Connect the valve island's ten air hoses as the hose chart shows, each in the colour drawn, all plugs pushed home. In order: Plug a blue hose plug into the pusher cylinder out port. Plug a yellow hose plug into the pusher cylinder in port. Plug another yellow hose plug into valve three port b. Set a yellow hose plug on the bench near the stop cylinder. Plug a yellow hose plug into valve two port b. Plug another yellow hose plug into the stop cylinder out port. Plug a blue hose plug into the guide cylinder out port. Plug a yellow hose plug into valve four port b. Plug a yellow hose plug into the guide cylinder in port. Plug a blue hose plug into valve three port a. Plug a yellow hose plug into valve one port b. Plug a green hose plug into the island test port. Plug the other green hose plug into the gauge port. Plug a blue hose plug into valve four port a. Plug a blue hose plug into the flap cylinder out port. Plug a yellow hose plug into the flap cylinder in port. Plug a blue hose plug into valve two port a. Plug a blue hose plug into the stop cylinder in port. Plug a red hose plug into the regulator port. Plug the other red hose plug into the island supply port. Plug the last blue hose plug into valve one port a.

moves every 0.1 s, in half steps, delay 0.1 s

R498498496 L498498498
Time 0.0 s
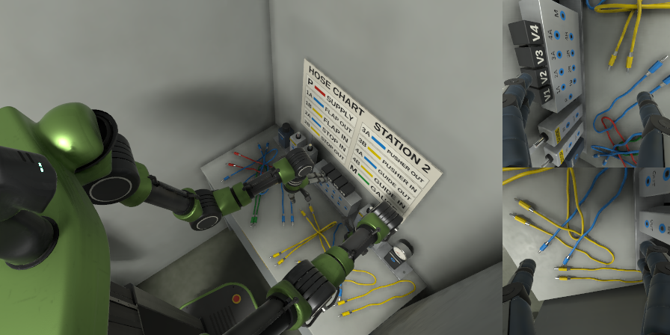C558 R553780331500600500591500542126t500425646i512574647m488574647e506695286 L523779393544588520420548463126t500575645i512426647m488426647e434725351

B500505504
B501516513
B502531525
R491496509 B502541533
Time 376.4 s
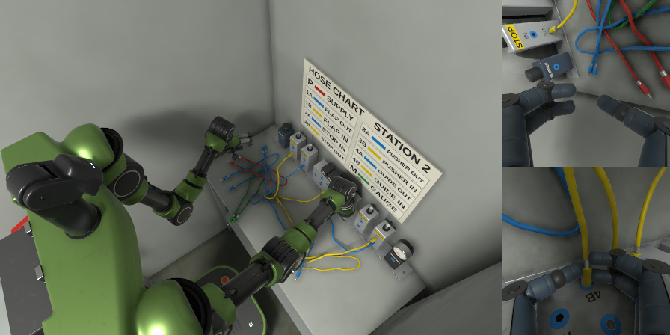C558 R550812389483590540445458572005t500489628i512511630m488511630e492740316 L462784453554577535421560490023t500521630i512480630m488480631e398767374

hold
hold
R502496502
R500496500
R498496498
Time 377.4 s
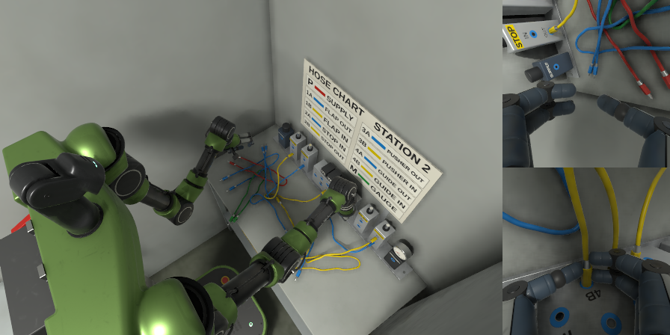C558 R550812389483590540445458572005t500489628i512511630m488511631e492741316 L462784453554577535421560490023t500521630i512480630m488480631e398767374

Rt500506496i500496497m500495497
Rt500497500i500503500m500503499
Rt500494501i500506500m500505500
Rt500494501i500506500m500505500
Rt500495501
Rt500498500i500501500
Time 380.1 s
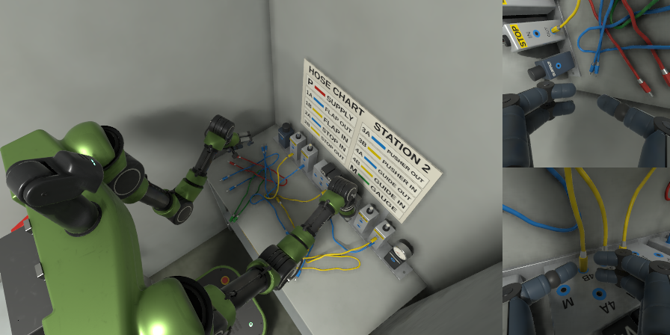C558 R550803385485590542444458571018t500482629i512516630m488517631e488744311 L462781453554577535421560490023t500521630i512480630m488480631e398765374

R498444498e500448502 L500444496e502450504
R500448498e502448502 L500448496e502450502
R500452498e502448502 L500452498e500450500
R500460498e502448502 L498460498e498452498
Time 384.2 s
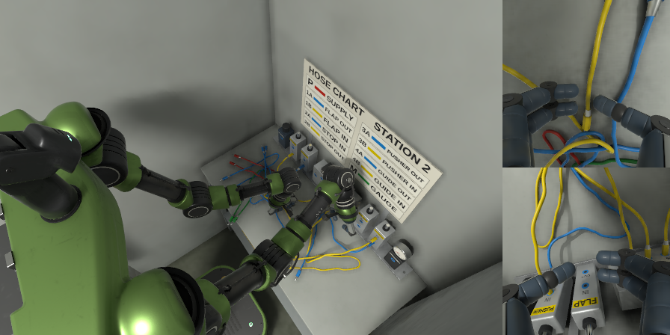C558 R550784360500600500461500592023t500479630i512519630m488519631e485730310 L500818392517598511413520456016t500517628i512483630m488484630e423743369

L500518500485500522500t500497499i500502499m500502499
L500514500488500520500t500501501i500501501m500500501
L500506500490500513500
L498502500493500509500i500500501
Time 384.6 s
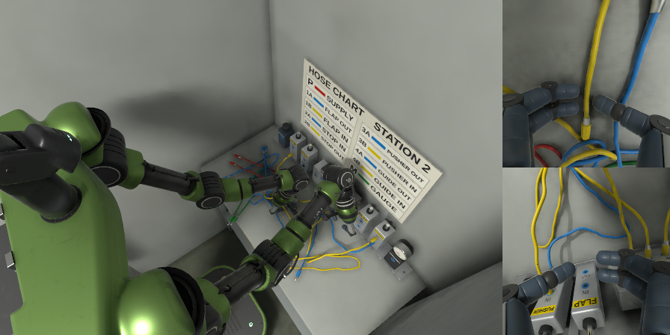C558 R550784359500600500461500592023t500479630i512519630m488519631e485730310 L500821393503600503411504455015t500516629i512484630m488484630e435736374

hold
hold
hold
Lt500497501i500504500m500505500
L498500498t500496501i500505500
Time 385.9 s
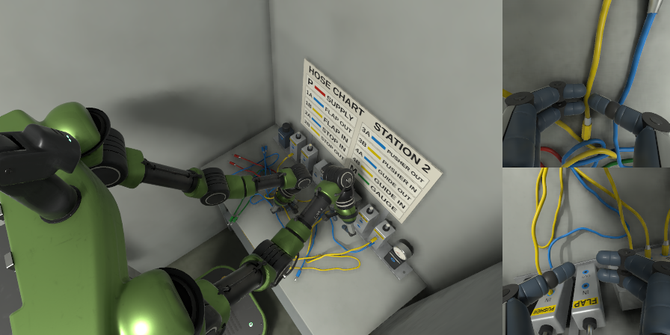C558 R550783359500600501461500592023t500479630i512519630m488519631e485730310 L500821392500600500411500455001t500511630i512492632m488492632e439733376

Lt500491495i500505496m500506496
Lt500491495i500506496
hold
Li500506497
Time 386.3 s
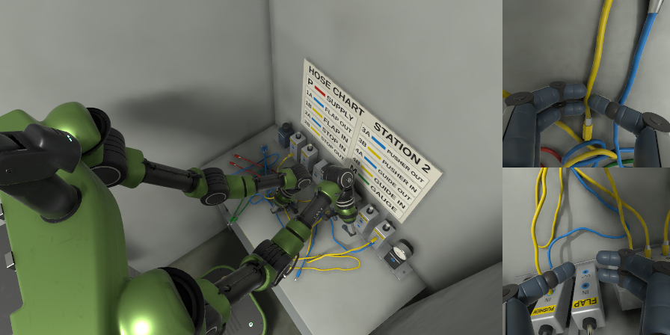C558 R550784359500600501461500592023t500479630i512519630m488519631e485730310 L500821392500600500411500455001t500510629i512492631m488492631e439733376

hold
L501498496502500498500
L503496494503500496500
L504492487505500493500
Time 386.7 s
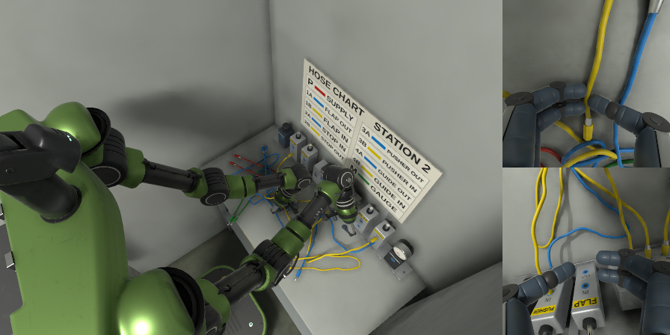C558 R550784359500600500461500592023t500479630i512519630m488519631e485730310 L500821392500600500411500455001t500510629i512492631m488493631e439733375

L504486485505500493500
L506484481505500491500
L504484481507500491500
L504486485505500491500
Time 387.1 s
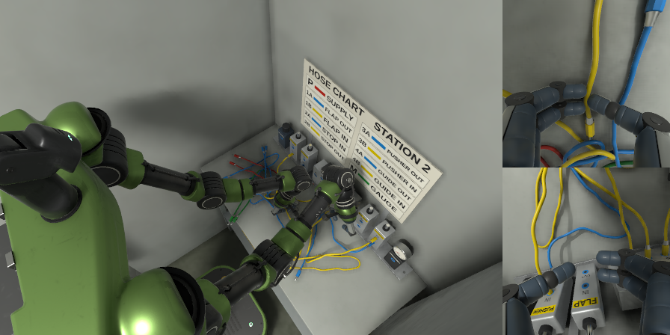C558 R550784359500600500461500592023t500479630i512519630m488519631e485730310 L501820390505600503411506455001t500510629i512492631m488493631e435736373

L502488488505500493500
L503490492503500494500
L501494492
hold
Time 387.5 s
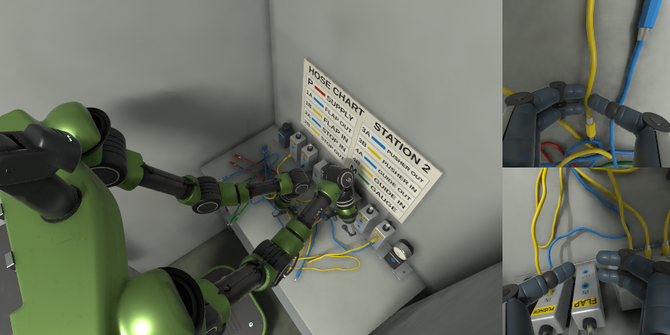C558 R550784359500600500461500592023t500479630i512519630m488519631e485730310 L502818388509599506411511455001t500510629i512492631m488493631e431738371

hold
hold
L498494500503502496500
L496490500507504491500
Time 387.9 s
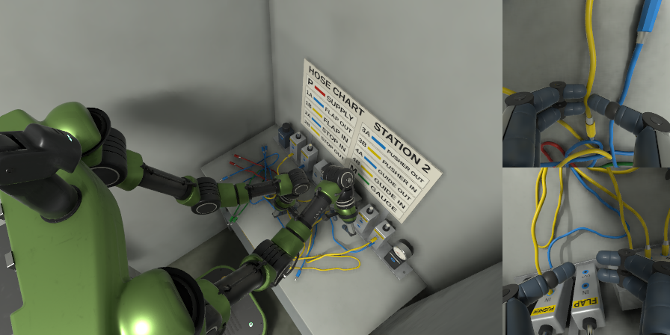C558 R550784359500600500461500592023t500479630i512519630m488519631e485730310 L502817388510599507411512455001t500510629i512492631m488493631e431739370

L494482501512506484500
L492478501516510480500
L492474501517512478500
L494472503519512477500
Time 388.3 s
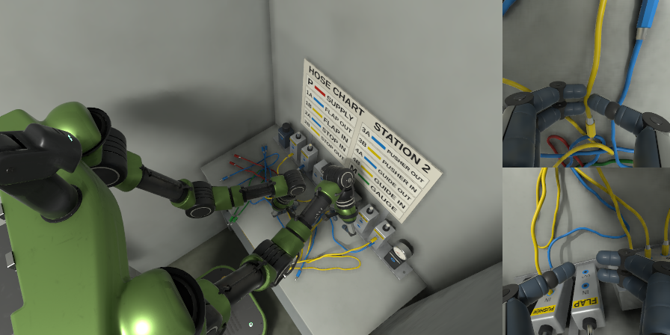C558 R550784359500600501461500592023t500479630i512519630m488519631e485730310 L502814388520597513411524461000t500510629i512492631m488493631e421744367

L495464507520516481500
L493458509519520488500
L493458511517524492500
L494464513518526496500
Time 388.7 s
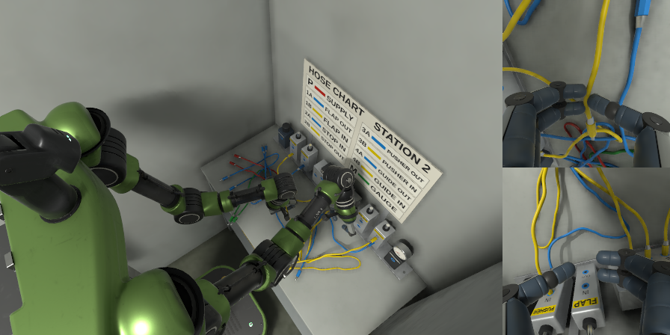C558 R550784359500600500461500592023t500479630i512519630m488519631e485730310 L501808390533592521411538474000t500510629i512492631m488493631e414747364

L494472515518526498500
L494478517516528500500
L494482519517528504500
L497482523515528506500
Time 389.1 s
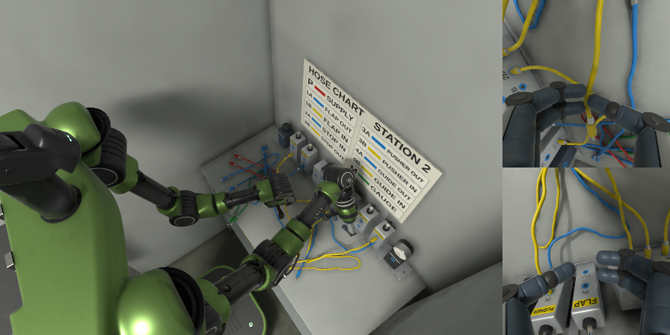C558 R550784359500600500461500592023t500479630i512519630m488519631e485730310 L501803392537590524409540491000t500510629i512492631m488493631e411748363

L497484523515526508500
L497484525513526510500
L497484523512528513500
L497486523510528513500
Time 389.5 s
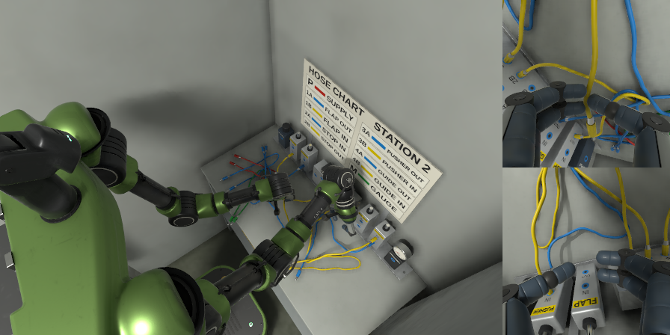C558 R550784359500600500461500592023t500479630i512519630m488519631e485730310 L500800397537589526407536510000t500510629i512492631m488493631e411748363

L497488523508526515500
L497490523508526515500
L499490520506526517500
L499490520504526520500
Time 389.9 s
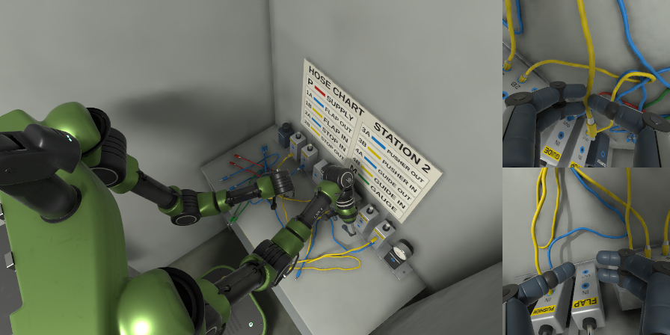C558 R550784359500600500461500592023t500479630i512519630m488519631e485730310 L500798401534591524408527528000t500510629i512492631m488493631e413747364

L500490520500524520500
L501494522499524520500
L501496522497524521500
L501498522495522521500
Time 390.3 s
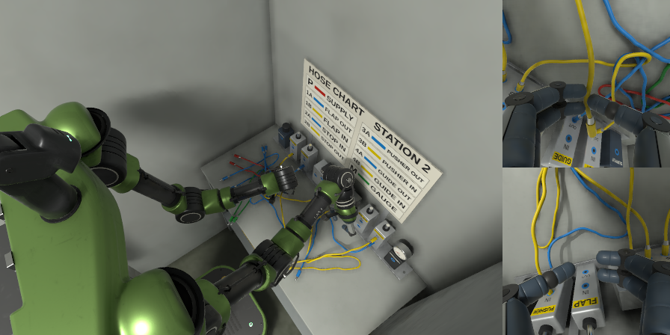C558 R550784359500600501461500592023t500479630i512519630m488519631e485730310 L500797405526594520411515543000t500510629i512492631m488493631e417745366

L501498522493522521500
L501498522493522521500
L503498522492524519500
L502498520492524519500
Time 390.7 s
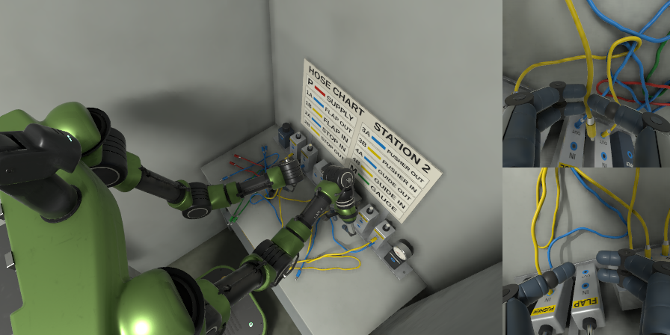C558 R550784359500600500461500592023t500479630i512519630m488519631e485730310 L501797409515598513416506555000t500510629i512492631m488493631e423743369

L505498522494526515500
L503500524495528511500
L503502528497530506500
L502502530500532502500
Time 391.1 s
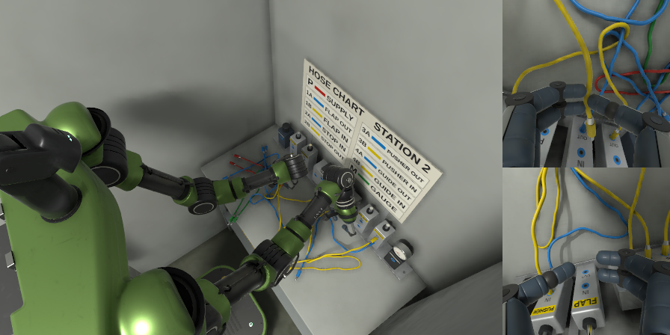C558 R550784359500600500461500592023t500479630i512519630m488519631e485730310 L502797413507600507426500567000t500510629i512492631m488493631e428740371

L504502532502532498500
L504504532502532498500
L506506532502532498500
L506506532502532498500
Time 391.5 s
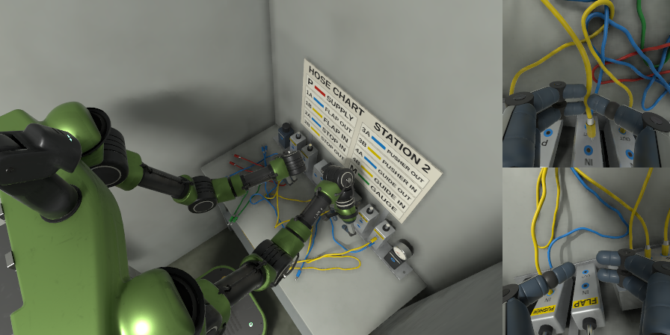C558 R550784359500600501461500592023t500479630i512519630m488519631e485730310 L503798419507600505441500581000t500510629i512492631m488493631e427741373

L505506528502528498500
L505506524502524498500
L506504517502518498500
L504502514502512498500
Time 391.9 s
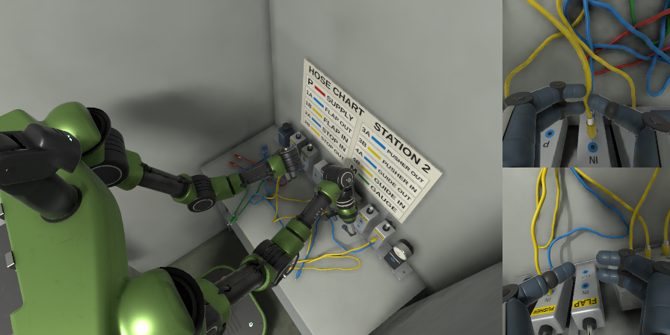C558 R550784360500600500461500592023t500479630i512519630m488519631e485730310 L504800424509599504457500590000t500510629i512492631m488493631e426741374

hold
hold
L498500498500502500500
hold
